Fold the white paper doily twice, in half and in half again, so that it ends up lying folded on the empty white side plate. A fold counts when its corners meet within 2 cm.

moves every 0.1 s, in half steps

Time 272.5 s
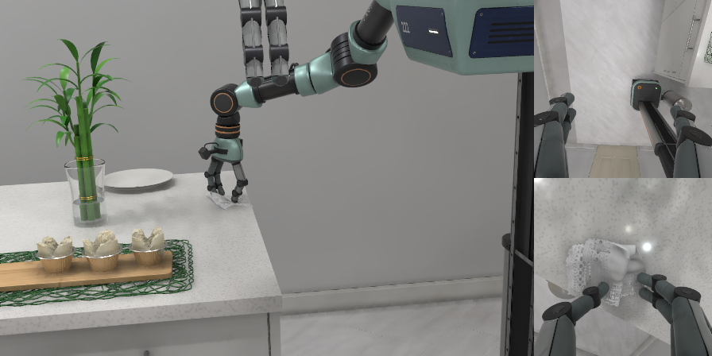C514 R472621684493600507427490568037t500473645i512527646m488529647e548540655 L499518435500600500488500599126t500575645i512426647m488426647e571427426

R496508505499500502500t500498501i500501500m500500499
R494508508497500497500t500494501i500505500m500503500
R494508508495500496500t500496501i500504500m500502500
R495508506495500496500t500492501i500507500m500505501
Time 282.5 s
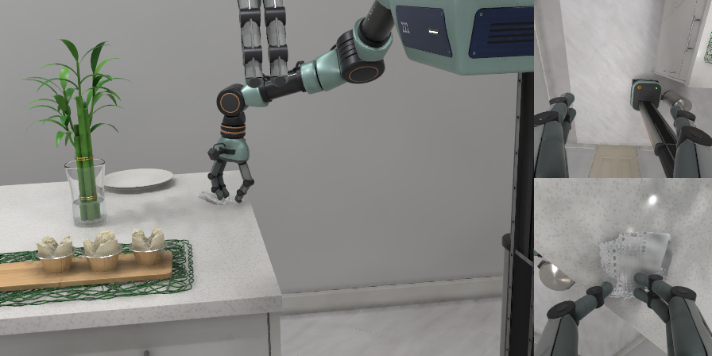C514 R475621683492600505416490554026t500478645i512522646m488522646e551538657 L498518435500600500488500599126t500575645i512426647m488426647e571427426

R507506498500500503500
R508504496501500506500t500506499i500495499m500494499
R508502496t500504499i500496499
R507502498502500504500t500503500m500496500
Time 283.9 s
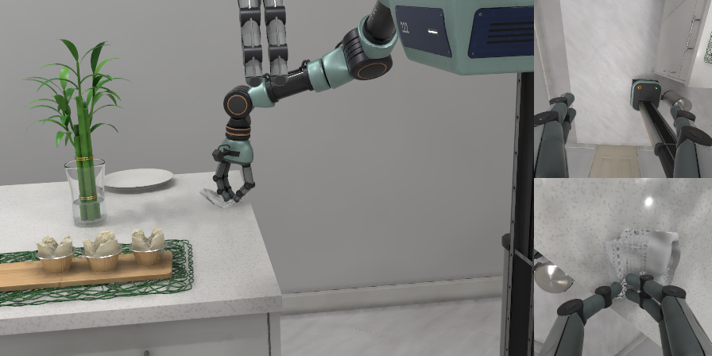C514 R476622682489599507417487553003t500490643i512511645m488510645e555537659 L498517436500600500488500599126t500575645i512426647m488426647e571427426

R500498500490500484500m500497499
R500498497489500481500t500503499m500497499
R501496498488500480500
R501494498486500479500t500498501i500502501m500502501
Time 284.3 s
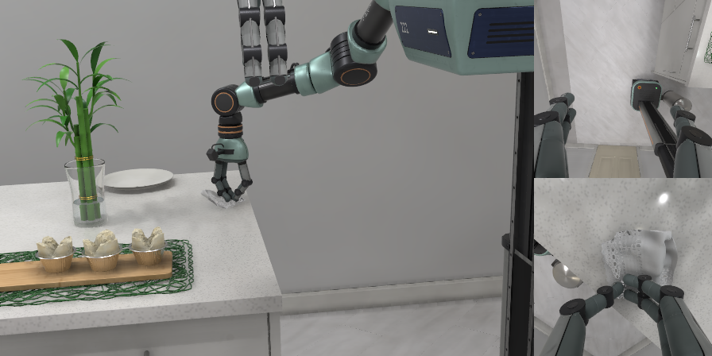C514 R476622682502600498416502554000t500492643i512508644m488508644e546539655 L498517436500600500488500599126t500575645i512426647m488426647e571427426

R503494497488500480500t500490503i500509502m500509502
R505494494493500487500t500485503i500513502m500514502
R504494495i500512502
R497496500i500510501
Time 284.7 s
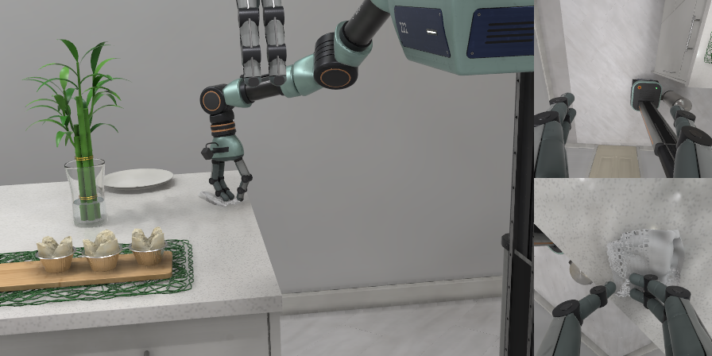C514 R476621682511599492417514554017t500482645i512517646m488517646e537539651 L498518436500600500488500599126t500575645i512426647m488426647e571427426

R489498504i500507500
R485500506i500506500
R485500506
R486498504i500503501
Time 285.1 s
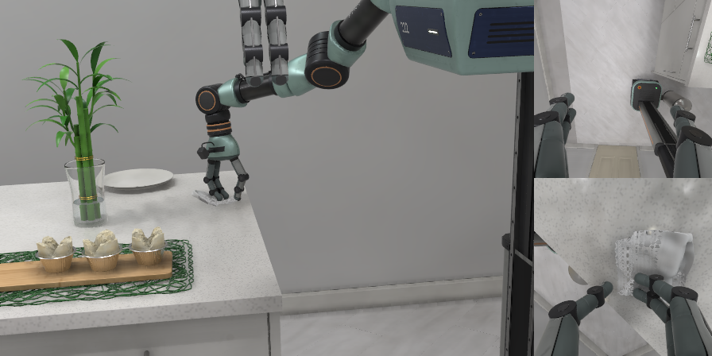C514 R473621683511599492417514554028t500477646i512524646m488521646e532539649 L498517436500600500488500599126t500575645i512426647m488426647e571427426

R486498504i500502501
R486498504i500501501
R489500504
R492500504i500500501
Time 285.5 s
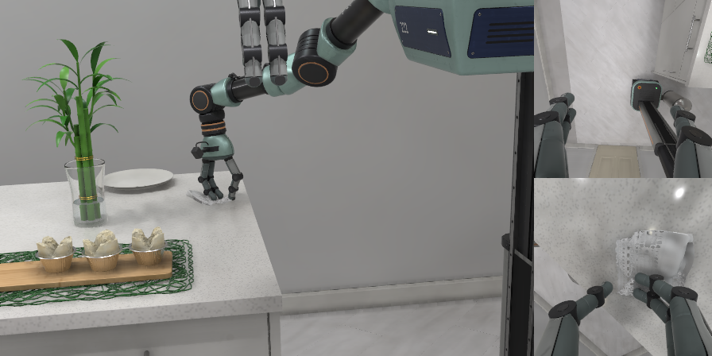C514 R470621684511599492417514554027t500477646i512524646m488521646e526537647 L498517436500600500488500599126t500575645i512426647m488426647e571427426

R493498502
Ri500501501
Ri500500501
hold
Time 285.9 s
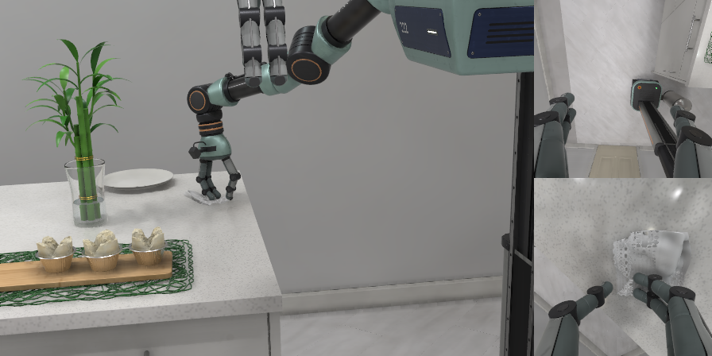C514 R469621684511599492417514554027t500477646i512522647m488521646e523535646 L498518436500600500488500599126t500575645i512426647m488426647e571427426

hold
R503496503503500505500
R504490501505500509500
R507478498508500512500
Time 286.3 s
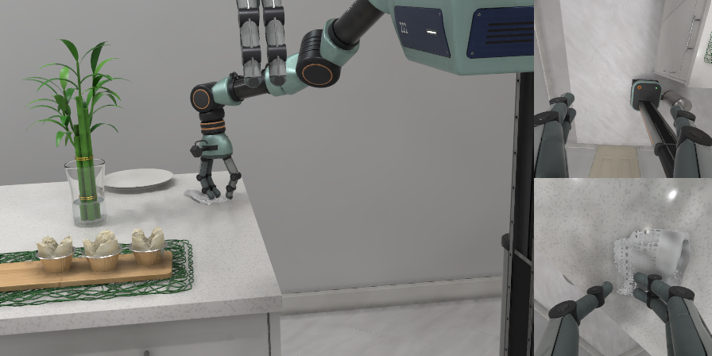C514 R469620684507600495416509554027t500477646i512523648m488521646e529538648 L498518436500600500488500599126t500575645i512426647m488426647e571428426

R507466498509500515500i500500499
R507452498511500519500i500499499
R503446497511500519500t500498500i500500499m500502500
R480454496507496513500
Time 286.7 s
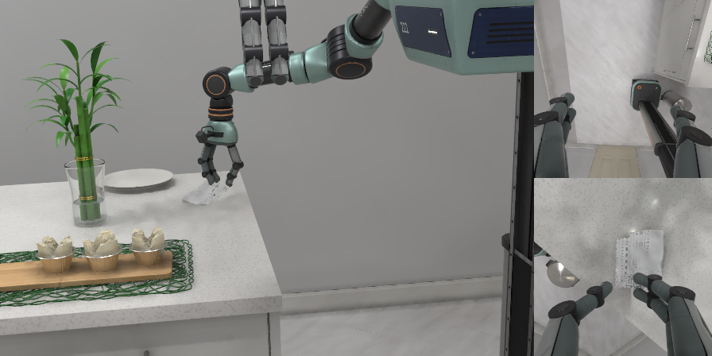C514 R469610685495600504416494554028t500477646i512522647m488522646e545536657 L499517436500600500488500599126t500575645i512426647m488426647e571428426

R456466500502492507500t500497500i500503500m500503500
R442472502501490506500i500502500
R443476503502488504500t500498500i500503500m500502500
R468484502503480503500
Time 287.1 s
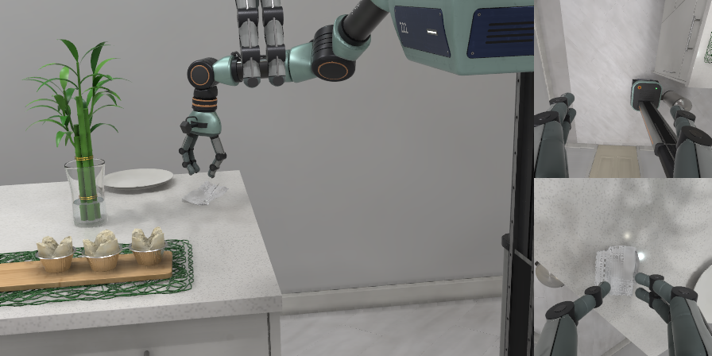C514 R457605685491600504412490546033t500474646i512525647m488525646e537536654 L498518436500600500488500599126t500575645i512426647m488426647e571427426

R492492501502472501500t500498500i500502500m500502500
R506496502502466501500
R507496501502466501500t500498500i500502500m500502500
R506496499500468500500
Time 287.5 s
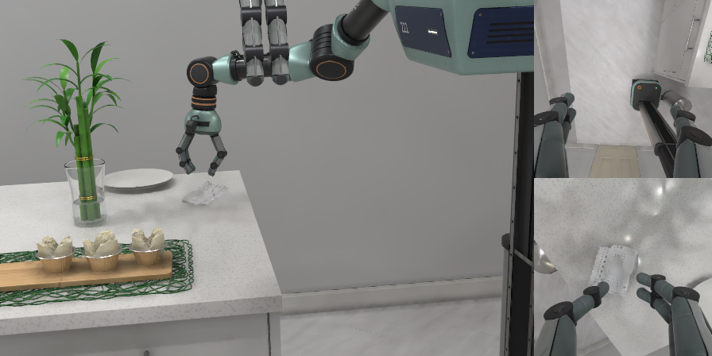C514 R457605685490599502403490523037t500472646i512527647m488527646e536535654 L499517436500600500488500599126t500575645i512426647m488426647e571428426

R500498500500468500500t500498500i500502500m500502500
R498498499500468500500
R501498498500468500500t500498500i500502500m500502500
R503498500499468502500
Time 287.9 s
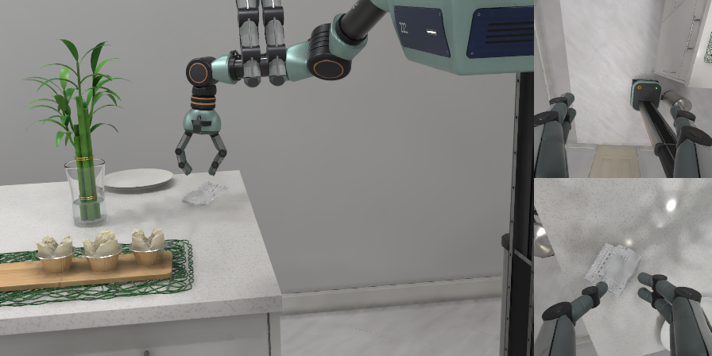C514 R457605685490599500401490500041t500470646i512529647m488528647e535535654 L498518436500600500488500599126t500575645i512426647m488426647e571427426

R504496501499468502500t500498500i500502500m500502500
R504496501502468501500m500502500
R503496500502468501500t500498500i500502500m500502500
R501498498500468500500i500502500m500502500
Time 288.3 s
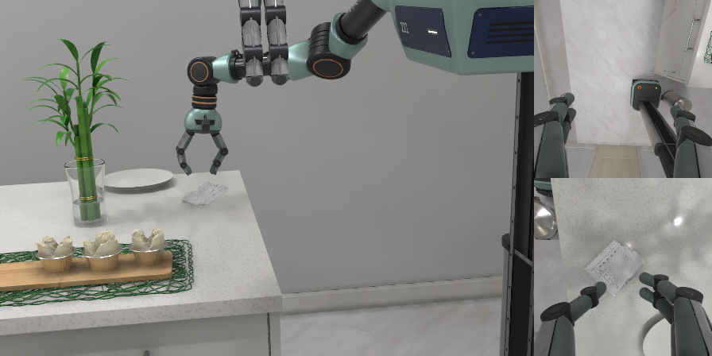C514 R457604686490599497404489475045t500468646i512530647m488530647e534534654 L498517436500600500488500599126t500575645i512426647m488426647e571427426

R501498498500468500500t500498500i500502500m500502500
R503498497500468500500i500502500
R504498498500468500500t500498500i500502500m500502500
R503498500500468500500i500502500
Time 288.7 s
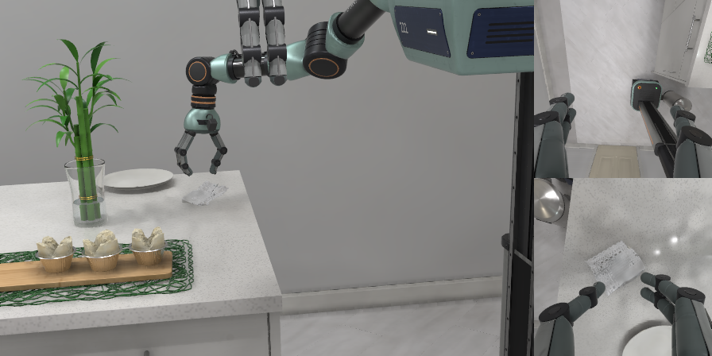C514 R457605686491599494412489453048t500466646i512532647m488532647e533534653 L498517436500600500488500599126t500575645i512426647m488426647e571427426

R503496500502468501500t500498500i500502500m500503500
R501496498502468501500t500498500i500502500m500502500
R503498500500468500500t500497500i500502500m500503500
R501498498500468500500t500498500i500502500m500502500
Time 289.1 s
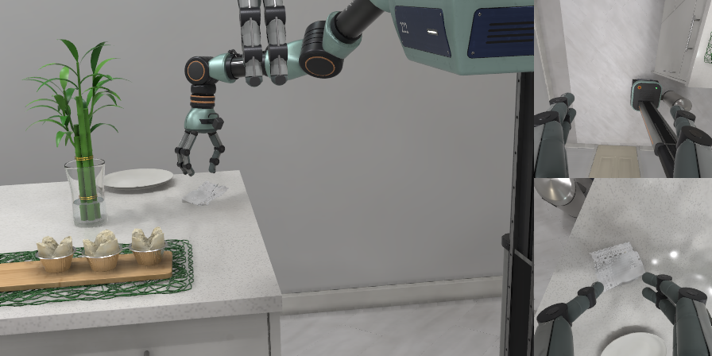C514 R457604686492599492426489433053t500464646i512534647m488535646e531533653 L498517436500600500488500599126t500575645i512426647m488426647e571427426

R501498498500470500500
R501498498500480500500
hold
hold
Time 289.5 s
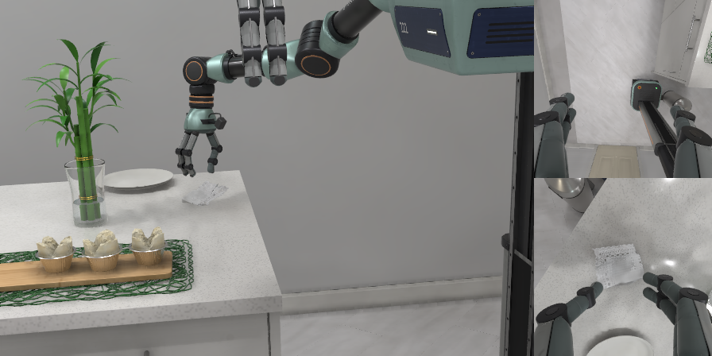C514 R457605686493599491435489425054t500464646i512535647m488535646e529533652 L498517436500600500488500599126t500575645i512426647m488426647e571427426

R504496498
hold
hold
hold
R503496500 L501502498
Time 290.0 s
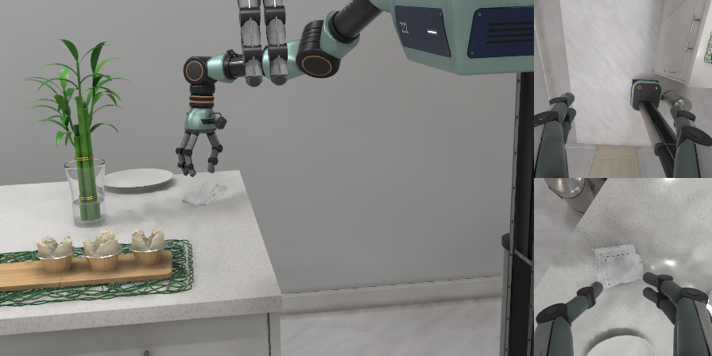C514 R457605685493599491434489425054t500464646i512535647m488535646e529533652 L498517436500600500488500599126t500575645i512426647m488426647e571427426

Re502508504 L504508498e496508502
Re505514507 L504516498e499518502
Re507520508 L504522498e499524502
Re507520511 L503524500e497526503
